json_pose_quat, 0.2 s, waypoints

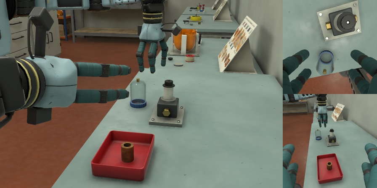R 572 -168 264, -2 97 -24, 100 2 -1, 112, tips 19 -66 131, 19 66 131, -19 66 131, -19 -66 131. L 510 314 156, 1 0 -100, -7 -100 0, 67, tips 19 42 131, 19 -42 131, -19 -41 131, -19 42 131. Base. Camera 834 -560 410, -36 86 -35, 92 38 0
{"right": {"position": [0.572, -0.168, 0.264], "rotation": [0.444, -0.551, -0.561, -0.429], "gripper": 0.112, "thumb": [0.019, -0.066, 0.131], "index": [0.019, 0.066, 0.131], "middle": [-0.019, 0.066, 0.131], "ring": [-0.019, -0.066, 0.131]}, "left": {"position": [0.510, 0.314, 0.156], "rotation": [0.001, -0.999, 0.035, -0.007], "gripper": 0.067, "thumb": [0.019, 0.042, 0.131], "index": [0.019, -0.042, 0.131], "middle": [-0.019, -0.041, 0.131], "ring": [-0.019, 0.042, 0.131]}, "base": [0.000, 0.000, 0.000]}

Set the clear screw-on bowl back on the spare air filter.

{"right": {"rotation": [0.444, -0.552, -0.561, -0.429]}, "left": {"position": [0.480, 0.323, 0.147], "rotation": [0.001, -0.969, -0.246, -0.002], "gripper": 0.068}}
